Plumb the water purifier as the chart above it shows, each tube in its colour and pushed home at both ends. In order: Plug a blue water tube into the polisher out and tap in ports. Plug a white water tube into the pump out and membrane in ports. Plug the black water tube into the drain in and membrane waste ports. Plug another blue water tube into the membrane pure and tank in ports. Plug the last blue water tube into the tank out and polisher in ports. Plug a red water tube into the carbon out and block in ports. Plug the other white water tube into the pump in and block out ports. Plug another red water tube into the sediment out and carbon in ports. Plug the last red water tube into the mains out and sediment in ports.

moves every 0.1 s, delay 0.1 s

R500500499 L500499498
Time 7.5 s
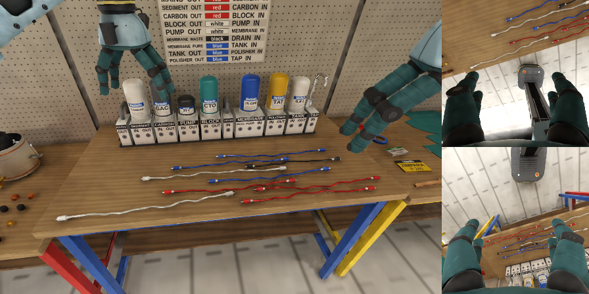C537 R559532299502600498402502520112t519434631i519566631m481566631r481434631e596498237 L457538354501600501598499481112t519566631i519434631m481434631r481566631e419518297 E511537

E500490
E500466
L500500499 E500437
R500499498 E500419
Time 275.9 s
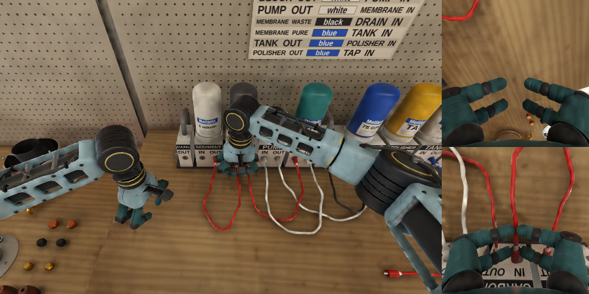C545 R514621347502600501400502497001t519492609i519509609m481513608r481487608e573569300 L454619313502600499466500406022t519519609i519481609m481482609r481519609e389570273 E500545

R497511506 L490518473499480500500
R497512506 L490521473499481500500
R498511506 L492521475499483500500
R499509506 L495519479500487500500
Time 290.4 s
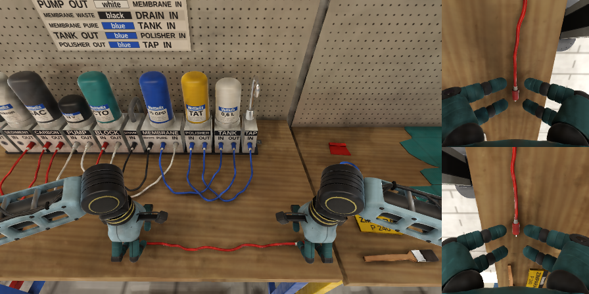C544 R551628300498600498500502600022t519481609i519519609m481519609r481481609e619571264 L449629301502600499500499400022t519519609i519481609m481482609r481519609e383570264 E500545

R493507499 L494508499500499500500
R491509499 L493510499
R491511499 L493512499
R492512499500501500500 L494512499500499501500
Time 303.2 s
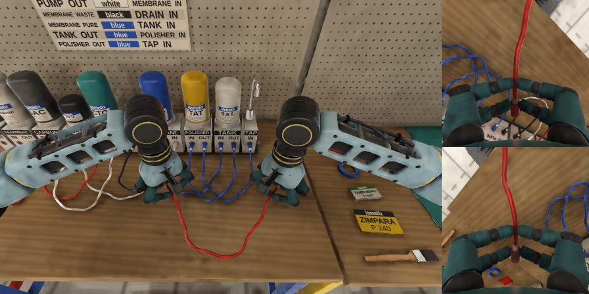C544 R533605318502600499424502565002t519491609i519510609m481513609r481487609e601565288 L468606320499600500420500441001t519508609i519490609m481487608r481513608e401567287 E500545

hold
B500501500
B500503500
B501505500
B501506501
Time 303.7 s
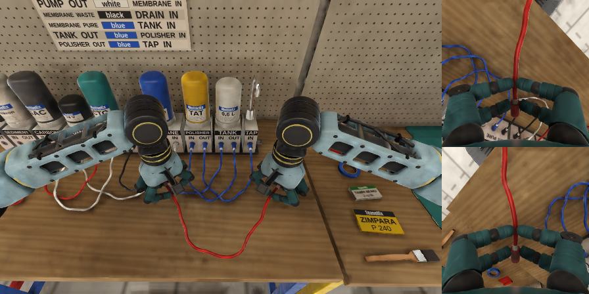C544 R533605318502600499424502565002t519491609i519510609m481513609r481487609e601565288 L468606320499600500420500441001t519508609i519490609m481487608r481513608e401567287 E500545

B501508501
B501509501
B502509500
B502510501
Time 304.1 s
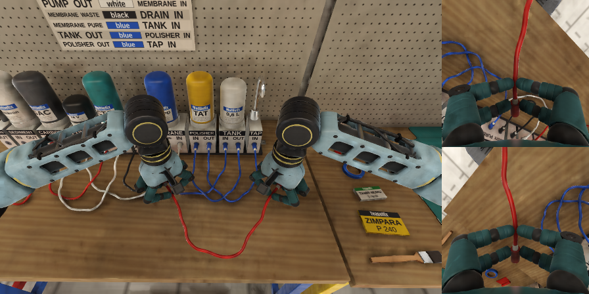C544 R533605318502600499424502565002t519491609i519510609m481513609r481487609e602565288 L468606320499600500420500441001t519508609i519490609m481487608r481513608e402567287 E500545

B501510501
B501510501
B501510501
B502510501
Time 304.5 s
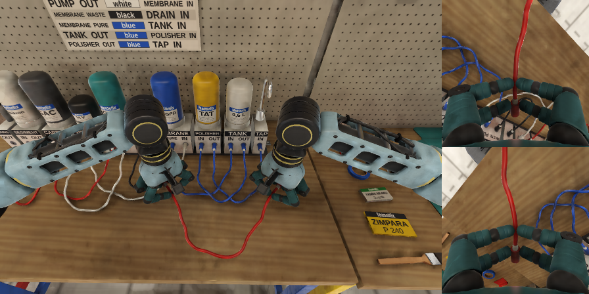C544 R533605318502600499424502565002t519491609i519510609m481513609r481487609e602565288 L468606320499600500420500441001t519508609i519490609m481487608r481513608e402567287 E500545

B502509500
B501508500
B501507500
R501499498500500500500 B501506501
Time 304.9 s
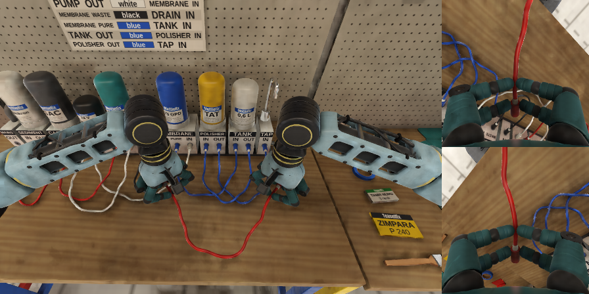C545 R533605318502600499424502565002t519491609i519510609m481513609r481487609e601565288 L468606320500600500420500441001t519508609i519490609m481487608r481513608e401567287 E500545

B501505501
R500500499
B500502500
B501509500
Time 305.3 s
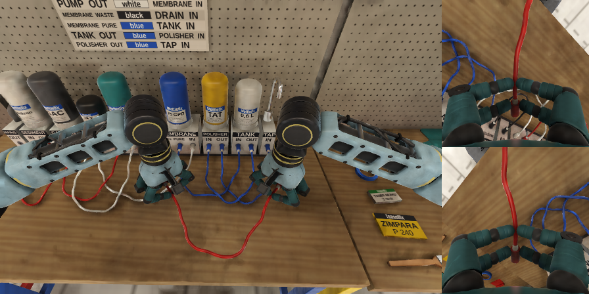C545 R534605318502600499424502565002t519491609i519510609m481513609r481487609e602565288 L468606320500600500420500441001t519508609i519490609m481487608r481513608e402567287 E500545

B503523501
B505538503
B507548504
B507551504
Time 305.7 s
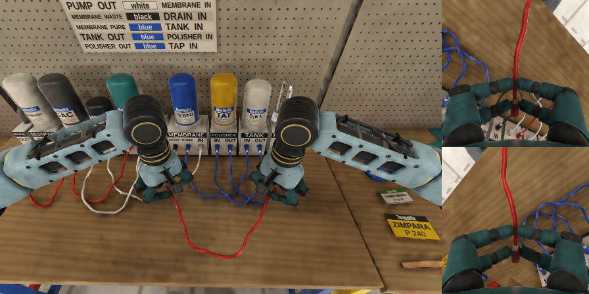C544 R532605318501600499424501565002t519491609i519510609m481513609r481487609e601565288 L467605320499600500420499441001t519508609i519490609m481487608r481513608e401567287 E500545

B507547503
B505535503
B503519502
hold
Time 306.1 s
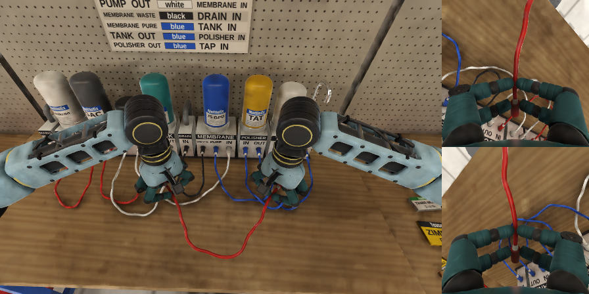C545 R534605318502600499424502565002t519491609i519510609m481513609r481487609e605565288 L469606320500600500420500441001t519508609i519490609m481487608r481513608e405567287 E500545

hold
B500500500
B500502500
B500503500
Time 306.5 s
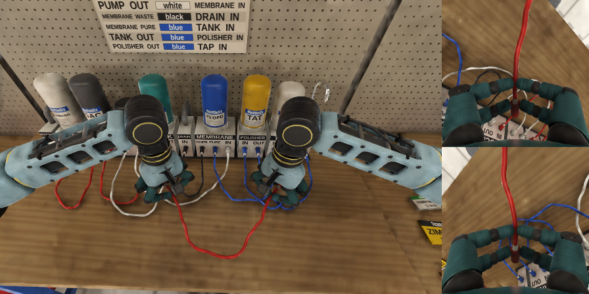C544 R533605318501600499424502565002t519491609i519510609m481513609r481487609e600565288 L468605320499600500420500441001t519508609i519490609m481487608r481513608e400567288 E500545

B500504500
B501504500
B501504500
B501505500
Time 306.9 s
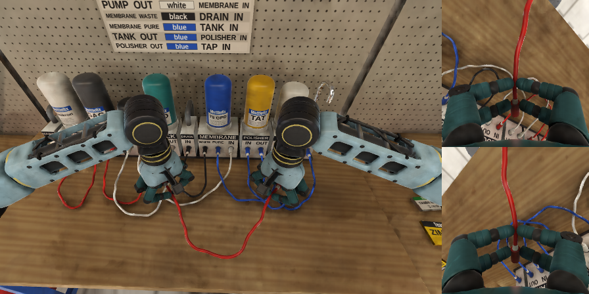C544 R533605318502600499424502565002t519491609i519510609m481513609r481487609e602565289 L468606320500600500420500441001t519508609i519490609m481487608r481513608e402567287 E500545

B501506501
B501506501
B501507501
B501507500
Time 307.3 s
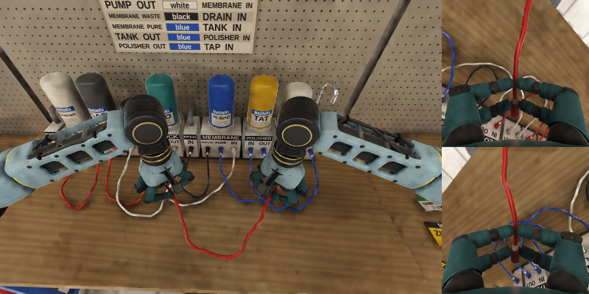C544 R533605318502600499424502565002t519491609i519510609m481513609r481487609e601565288 L468606320499600500420500441001t519508609i519490609m481487608r481513608e401567287 E500545

B501508500
B501508501
B501509501
B501509501
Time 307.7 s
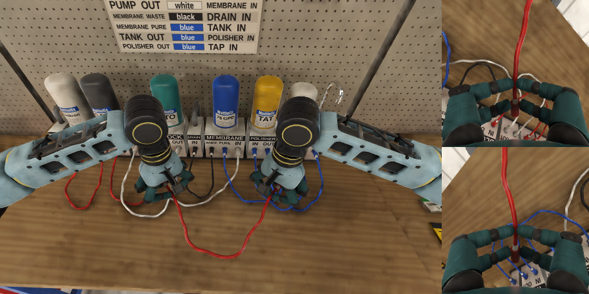C544 R533605318502600499424502565002t519491609i519510609m481513609r481487609e601565288 L468606320499600500420500441001t519508609i519490609m481487608r481513608e401567287 E500545

B501509500
B501509500
B502510501
B502511501
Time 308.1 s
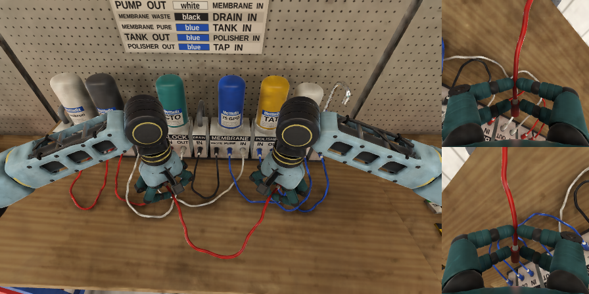C544 R533605318502600499424502565002t519491609i519510609m481513609r481487609e601565289 L468606320499600500420500441001t519508609i519490609m481487608r481513608e401567288 E500545

B502511501
B501511501
B501511501
B501511501
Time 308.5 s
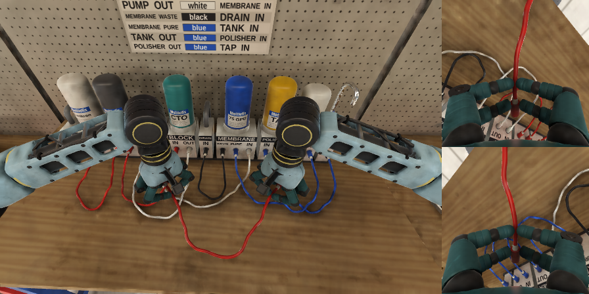C545 R533605318502600499424502565002t519491609i519510609m481513609r481487609e602565288 L468606320500600500420500441001t519508609i519490609m481487608r481513608e402567287 E500545

B502511501
B502511501
B502511500
B501511500
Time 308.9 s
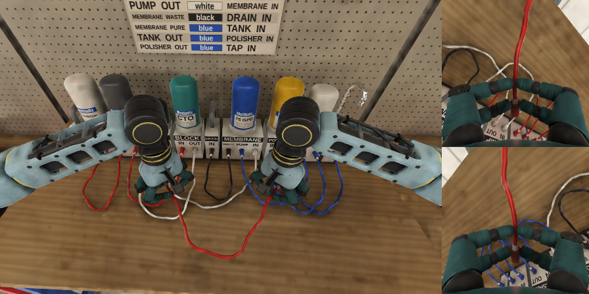C545 R533605318502600499424502565002t519491609i519510609m481513609r481487609e602565288 L468606320499600500420500441001t519508609i519490609m481487608r481513608e402567287 E500545

B501511501
B502511501
B502511501
B502511501
